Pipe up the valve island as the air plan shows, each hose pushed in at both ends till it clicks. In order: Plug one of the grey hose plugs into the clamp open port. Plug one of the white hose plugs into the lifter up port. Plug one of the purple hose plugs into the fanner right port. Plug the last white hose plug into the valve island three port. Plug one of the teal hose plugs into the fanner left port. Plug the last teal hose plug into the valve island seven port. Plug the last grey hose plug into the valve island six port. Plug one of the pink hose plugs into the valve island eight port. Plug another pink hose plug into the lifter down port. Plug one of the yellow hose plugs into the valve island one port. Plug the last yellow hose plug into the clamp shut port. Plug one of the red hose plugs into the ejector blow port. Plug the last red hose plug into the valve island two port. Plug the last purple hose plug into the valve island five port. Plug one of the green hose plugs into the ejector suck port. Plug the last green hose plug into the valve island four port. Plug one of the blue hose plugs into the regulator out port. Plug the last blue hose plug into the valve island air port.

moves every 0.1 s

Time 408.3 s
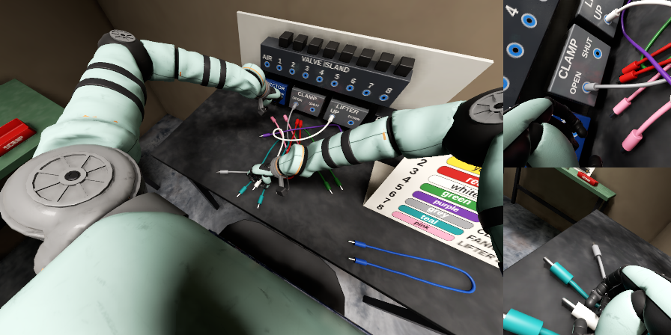C561 R500634307483596479418498558006t515526591i515553592m505537562e570538281 L514617384491596526416506447014t514480590i514441591m506464562e435544338 E530556

Ri501495500
Rt500497500i500498500
Rt500504497i501493496m500500499
Rt501512493i502487492m500500497
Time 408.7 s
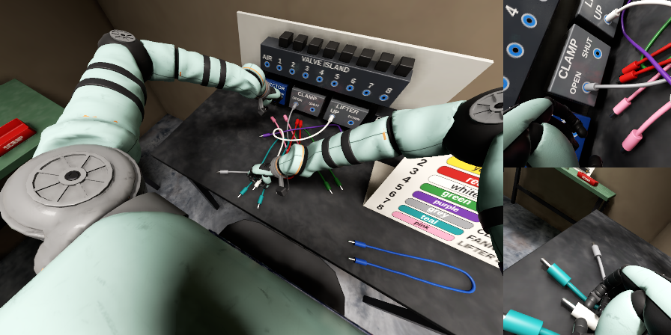C561 R500634307483596479418498558004t515526590i515549592m505537562e570538281 L514617384491596526416506447014t514480590i514441591m506464562e435544338 E530556

Rt502517491i503485490
Rm500500497
Rm500500497
Ri501485491
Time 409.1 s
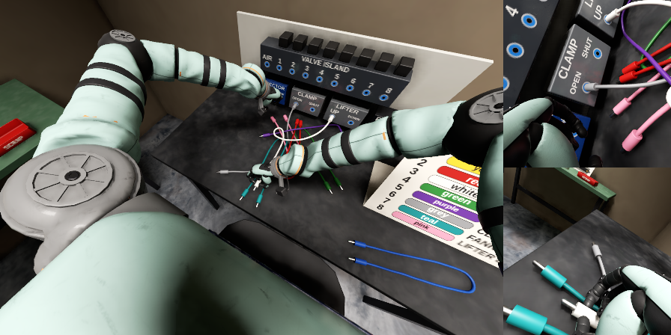C561 R500635307483596479418498558002t514528589i517548591m505537558e570538281 L514617384491596526416506447014t514480590i514441591m506464562e435544338 E530556

Rm500500497
hold
hold
Rt503516491m500500498
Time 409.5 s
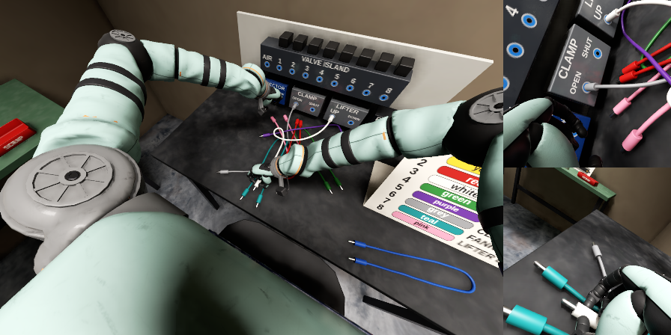C561 R500634307483596479418498558002t514528590i516548591m505537555e570538281 L514617384491596526416506447014t514480590i514441591m506464562e435544338 E530556

hold
hold
Rt503516492i503484490m500501499
hold
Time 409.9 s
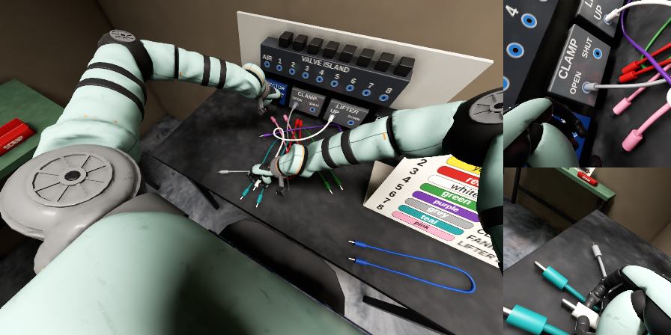C561 R500634307483596479418498558002t514528590i516548591m505537553e570538281 L514617384491596526416506447014t514480590i514441591m506464562e435544338 E530556

hold
hold
hold
R501498499
R501497498
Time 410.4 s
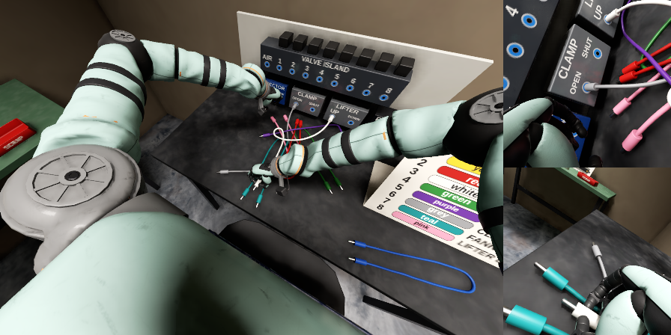C561 R500634308483596479418498558002t514528590i515548592m505538553e570538281 L514617384491596526416506447014t514480590i514441591m506464562e435544338 E530556

R500496498
R500493499
R500487499
R501481500
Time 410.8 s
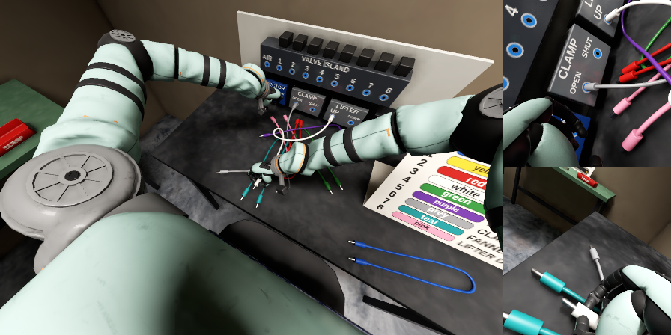C561 R500631307483596479418498558002t514528590i515548592m505538553e570535281 L514617384491596526416506447014t514480590i514441591m506464562e435544338 E530556

R503473501
R504467501
R505465502499500499500
R505465503499499499500
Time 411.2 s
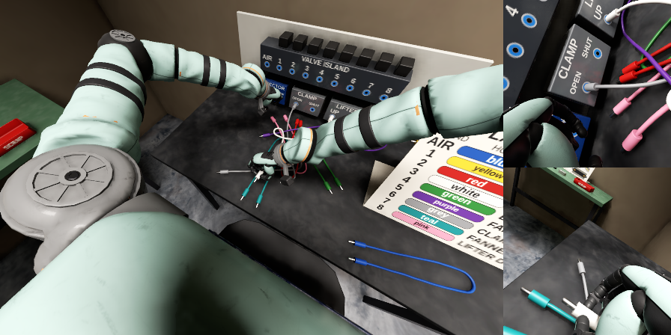C561 R501620308484596480419498558002t514528590i515548592m505538553e570523278 L514617384491596526416506447014t514480590i514441591m506464562e435544338 E530556

R506466503500498500500
R508466503500498500500
R510466503500497500500
R512467503500497500500
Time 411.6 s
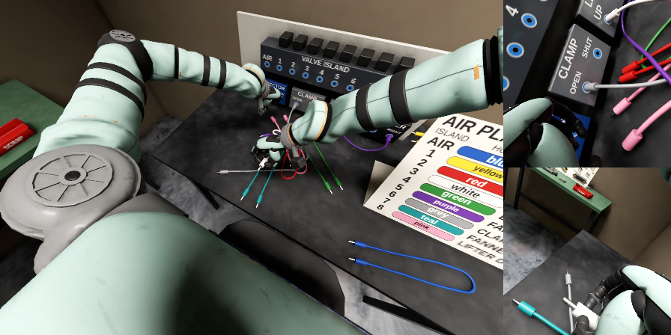C561 R505604311485597479417499555002t515529590i515548592m505538553e572511274 L514617384491596526416506447014t514480590i514441591m506464562e435544338 E530556

R514467502499497500500
R516468501500496500500
R520475497501494500500
R523483491502492499500
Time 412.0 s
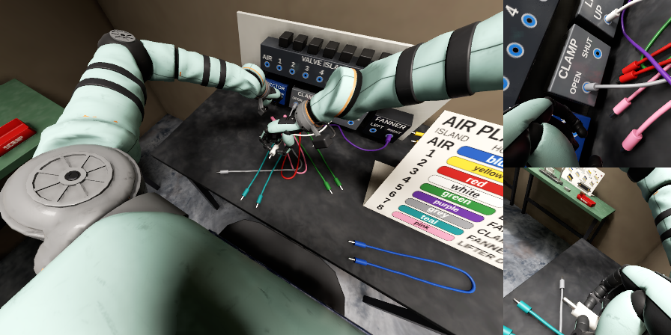C561 R513591311486597478413499550002t515529590i515548592m505538553e577503268 L514617384491596526416506447014t514480590i514441591m506464562e435544338 E530556

R526489485503489499500e524497488
R528494481504487499500
R529497479505488498500
R528498478504489498500
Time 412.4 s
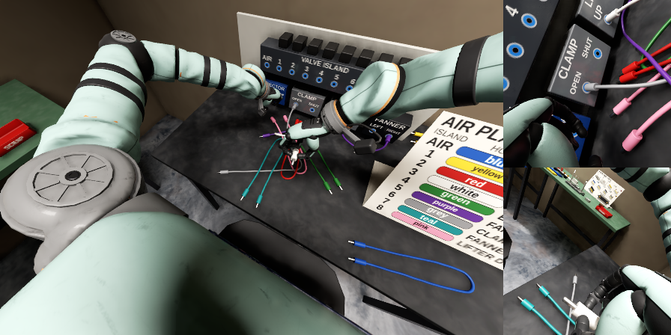C561 R525588304491598483406498534002t515529590i515548592m505538553e588501261 L514617384491596526416506447014t514480590i514441591m506464562e435544338 E530556

R527498477503490498500
R527499476503490499500
R527499476503491499500
R526499476502492498500
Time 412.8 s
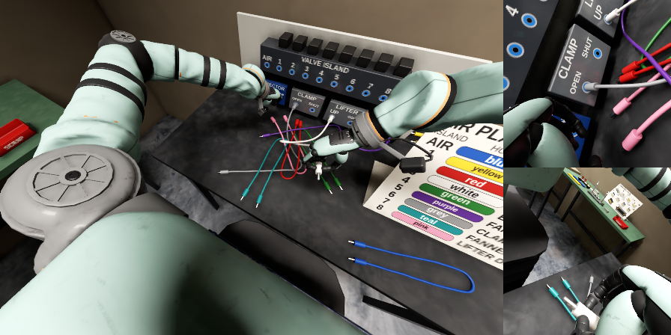C561 R535588296495599487402497521002t515529590i515548592m505538553e598500253 L514617384491596526416506447014t514480590i514441591m506464562e435544338 E530556

R523499477502493498500
R519499480502494499500
R515499484501495499500
R511500488500496499500
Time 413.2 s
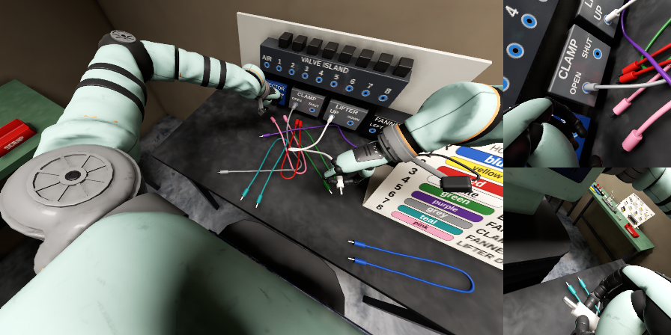C561 R546588287498600490401499510002t515529590i515548592m505538553e604499245 L514617384491596526416506447014t514480590i514441591m506464562e435544338 E530556

R505499493
R501499497
R500499499500500500500
hold
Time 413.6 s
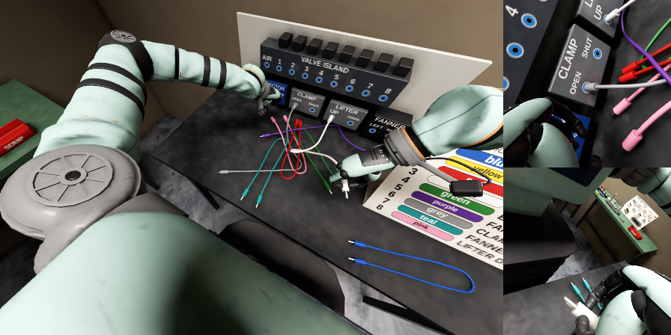C561 R547588286498600490400499509002t515529590i515548592m505538553e605499244 L514617384491596526416506447014t514480590i514441591m506464562e435544338 E530556

R501499498
R507499494502498499500
R514500489503495499500
R522502485505492499500
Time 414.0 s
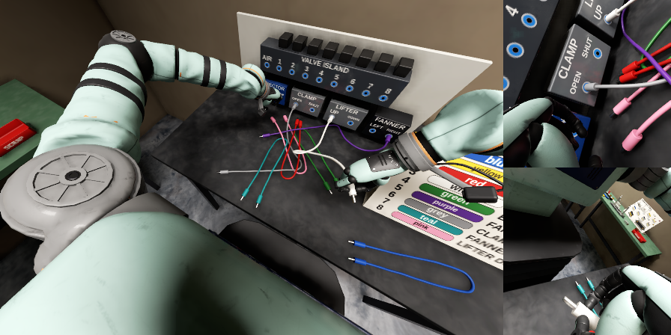C561 R552588283499600494400500503002t515529590i515548592m505538553e607499241 L514617384491596526416506447014t514480590i514441591m506464562e435544338 E530556

R527505483506490498500
R528507482506489497500
R527509482506488497500
R527510482506488498500
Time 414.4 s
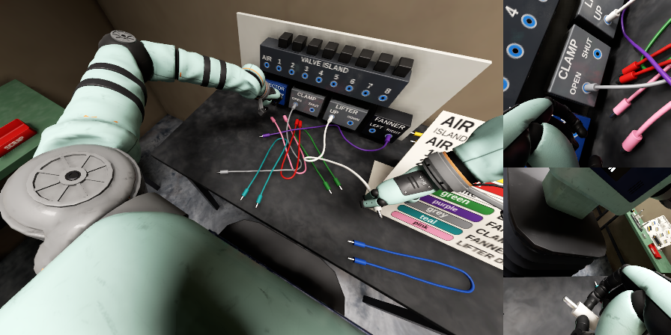C561 R564592276503600504401503486002t515529590i515548592m505538553e613501232 L514617384491596526416506447014t514480590i514441591m506464562e435544338 E530556

R526512482507488498500e518516477
R526515482507487497500e520522476
R527516483507487497500e518523477
R525517486506490498500e515522479
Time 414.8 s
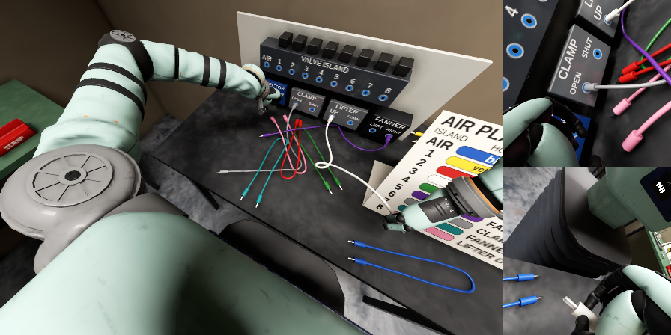C561 R576600269503599516406508468002t515529590i515548592m505538553e621510221 L514617384491596526416506447014t514480590i514441591m506464562e435544338 E530556

R524519487505492499500
R523522489504492500500e509520488
R521523491504493500500e508520491
R520525493504493500500
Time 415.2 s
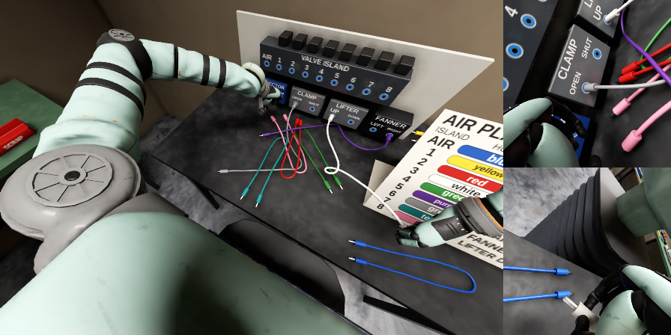C561 R586610265501597522410510458002t515529590i515548592m505538553e626518214 L514616384491596526416506447014t514480590i514441591m506464562e435544338 E530556

R518526494504493500500
R514528495504493500500
R511529496503494500500
R507527497501497501500
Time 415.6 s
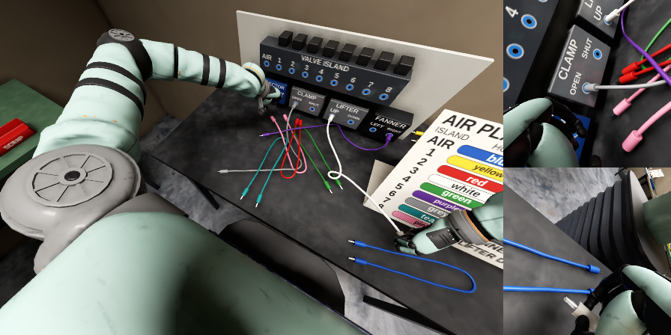C561 R592623264497596527414511450002t515529590i515548592m505538553e628525215 L514616384491596526416506447014t514480590i514441591m506464562e435544338 E530556

R504524499499499503500
R502518500
R500513499500500501500
R500506499
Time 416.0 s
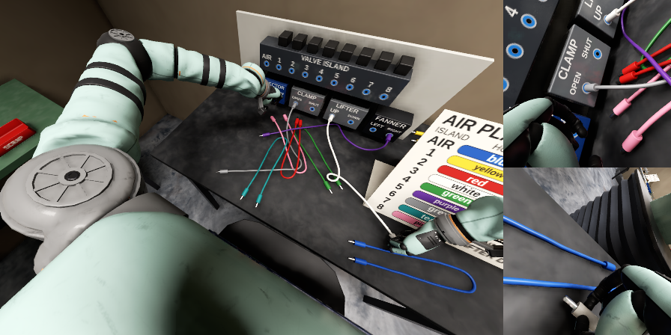C561 R593631264494597525414507449002t515529590i515548592m505538553e629532219 L514616384491596526416506447014t514480590i514441591m506464562e435544338 E530556

R499500499500500500500
hold
hold
hold
R500499499
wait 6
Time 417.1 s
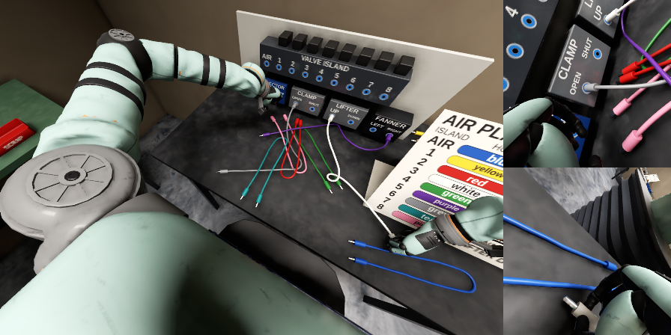C561 R593631264494597525414508449002t515529590i515548592m505538553e629532219 L514616384491596526416506447014t514480590i514441591m506464562e435544338 E530556

L502503499500502500500t500499500i500501500
L504508498500503500500t500497499i500503499m500500499
L505512498500504500500t500499500i500501500m500500501
L506515498500506500500
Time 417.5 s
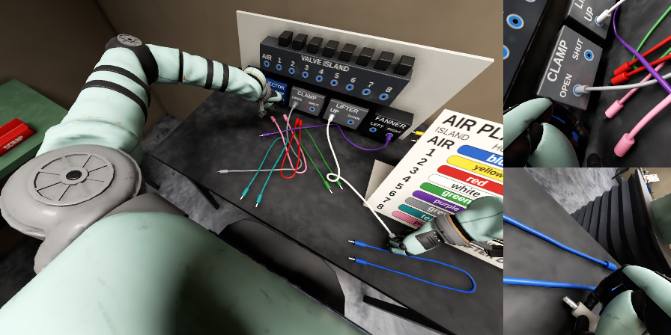C561 R593631264494597525414508449002t515529590i515548592m505538553e629532219 L516621383492596526413506451012t514478590i514443591m506464562e436546339 E530556

L505517498500507500500t500501501i500499501
L503517499500506500500
L501516498500504499500
L500514498501502499500
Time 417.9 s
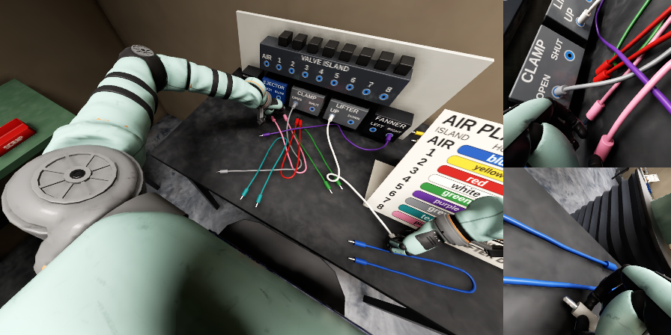C561 R593631264494597525414508449002t515529590i515548592m505538553e629532219 L517629383494596526409506458013t514479591i514442592m506464563e439551339 E530556

L499511499501501500500
L500507499
L500503499
hold
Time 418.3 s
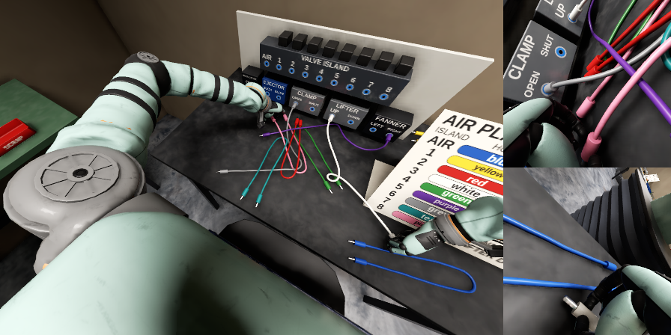C561 R593631264494597525414508449002t515529590i515548592m505538553e629532219 L517632383494596527409506459013t514479591i514442592m506464563e440554339 E530556

L499498499
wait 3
L499499499
hold
L499500499
hold
L500500499
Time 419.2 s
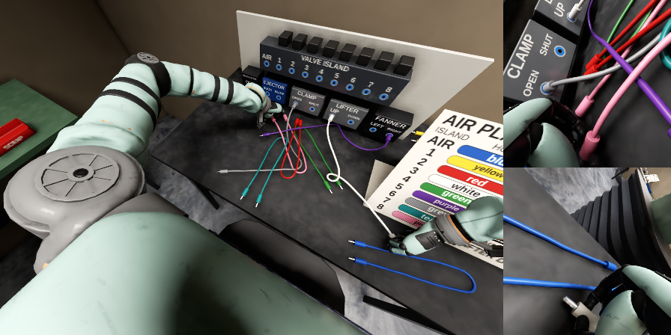C561 R593631264494597525414507449002t515529590i515548592m505538553e629532219 L517633383494596527409506459013t514479591i514442592m506464563e440554339 E530556

L500500499
L499500499
L499500499
L499501499
L499498499
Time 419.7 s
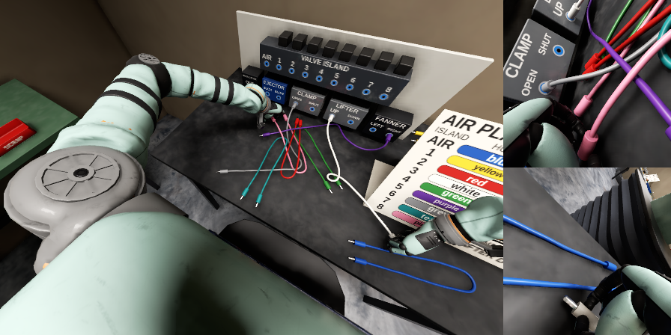C561 R593631264494597525414508449002t515529590i515548592m505538553e629532219 L517633383494596527409506459013t514478590i514442592m506464563e440555339 E530556

hold
hold
L500499499
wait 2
Lt501498500i500502500
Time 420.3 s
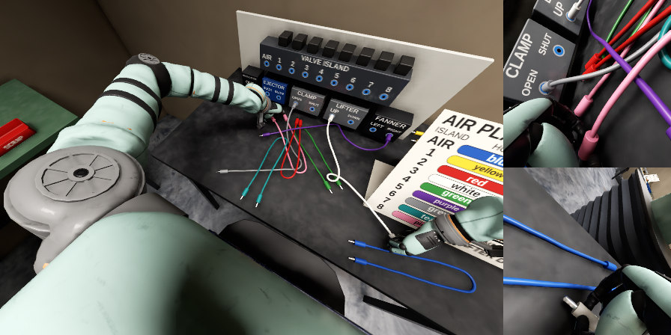C561 R593631264494597525414508449002t515528590i515548592m505538553e629532219 L517633383494596527409506459013t514479591i514442592m506464563e440555339 E530556

Lt501495500i501505500
hold
Li500505500
Li500505500
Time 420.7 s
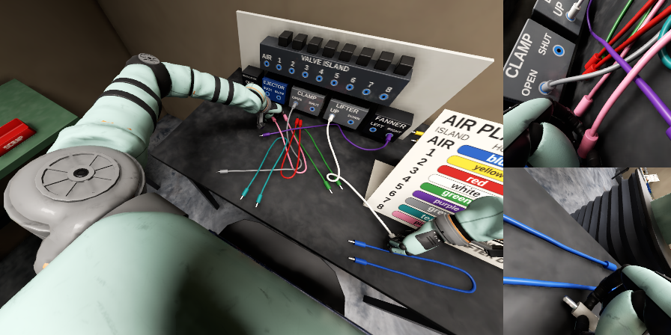C561 R593631264494597525414507449002t515528590i515548592m505538553e629532219 L517633383494596527409506459005t515474590i515448592m506464563e440555339 E530556

Lt500499500i500505500
hold
Lt500497498i501504497m500500499
Lt501491495i502509494m500500497
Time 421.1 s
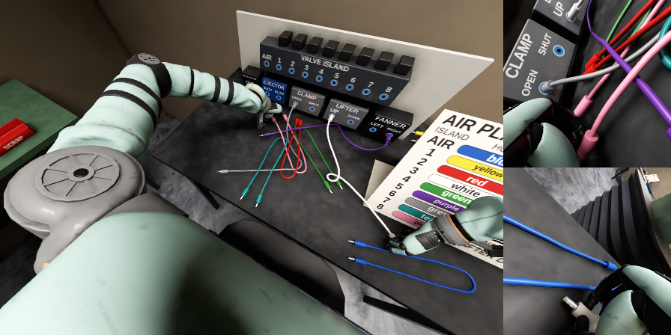C561 R593631264494597525414507449002t515528590i515548592m505538553e629532219 L517633383494596527409506459003t515473590i515451591m506464562e440555339 E530556

Lt502487493i503512492
Lt501492496i502508496m500500497
Lt501495498i501506498m500500497
hold
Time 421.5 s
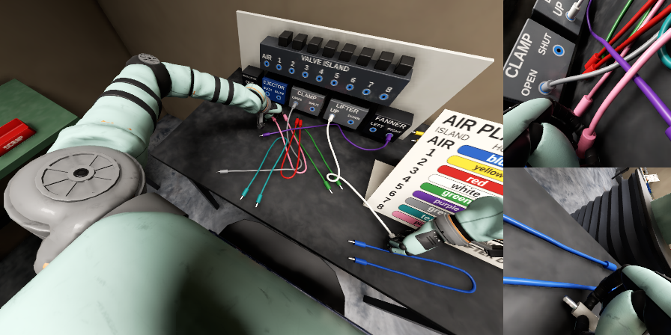C561 R593631264494597525414508449002t515528590i515548592m505538553e629532219 L517633383494596527409506459001t515472589i516452591m506464558e440555339 E530556

Lm500500497
Lt500493498i501507497
hold
Lm500500497
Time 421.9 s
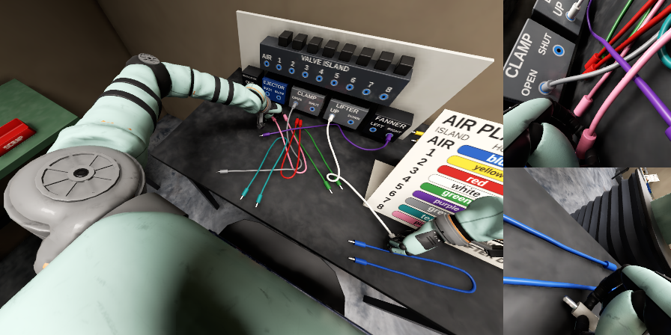C561 R593631264494597525414508449002t515528590i515548592m505538553e629532219 L517633383494596527409506459001t514472589i515452591m506464556e440555339 E530556

hold
hold
hold
Lt501493498m500499499
hold
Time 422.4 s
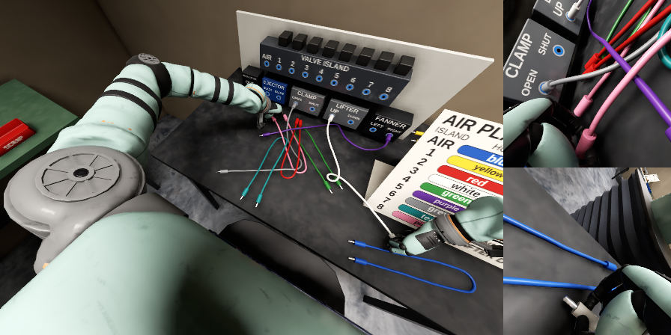C561 R593631264494597525414508449002t515528590i515548592m505538553e629532219 L517633383494596527409506459001t514472589i515452591m506464553e440555339 E530556

hold
L499497499
hold
L499496499
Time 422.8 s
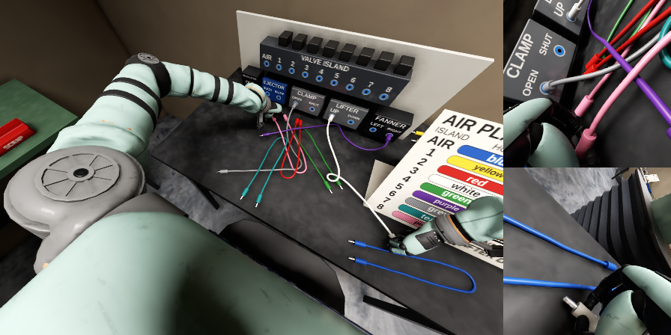C561 R593631264494597525414507449002t515528590i515548592m505538553e629532219 L517633383494596527409506459001t514472590i515452591m506463553e440554339 E530556

L500494499
L501493496
L501493493
L502492490
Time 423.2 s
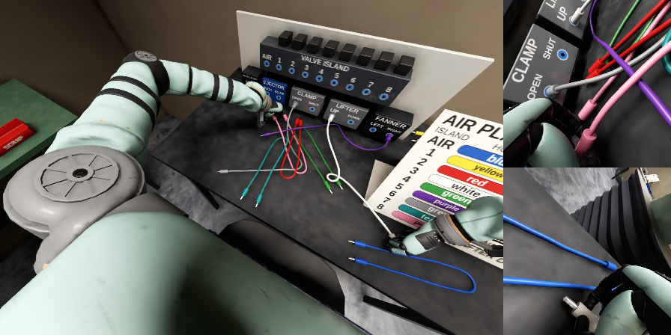C561 R593631264494597525414507449002t515528590i515548592m505538553e629532219 L518631382494596527409506459001t514472590i515452591m506463553e439553339 E530556

L504492488
L505492487499500500500
L505493486
L504494486500501500500
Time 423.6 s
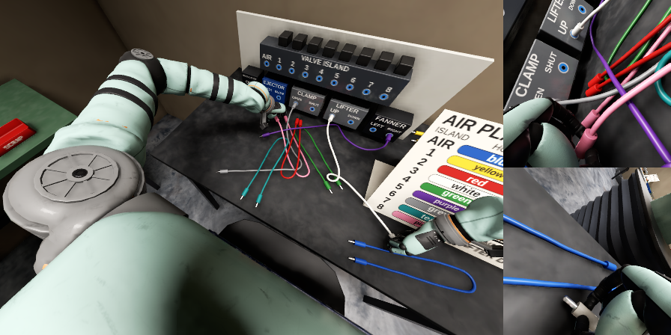C561 R593631264494597525414507449002t515528590i515548592m505538553e629532219 L520628377494596526409506459001t514472590i515452591m506463553e438552339 E530556

L504495486500502500500
Rt501516491 L504495485500502500500
L504495485500503500500
L505496485
